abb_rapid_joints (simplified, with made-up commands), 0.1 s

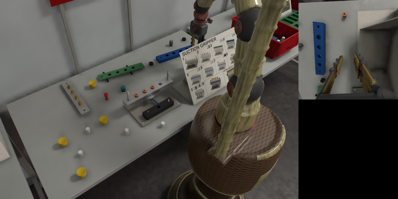R joints 35 19 30 90 0 42 -118, 504 -332 133, 0 1 -100, -99 13 0, 37. Torso joints 284. Base. Camera -210 732 1018, 50 -47 -72, -69 -72 -1
MoveAbsJ [35.2,19.0,29.5,89.6,0.3,41.8,-118.0], v10, fine, tool0;
g_MoveTo 36.8;
Set_torso [284.1];
Set_base [0.0,0.0,0.0];

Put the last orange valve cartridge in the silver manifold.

MoveAbsJ [39.8,23.4,28.9,85.3,-0.3,42.0,-122.0], v400, fine, tool0;
Set_base [0.1,0.1,0.0];
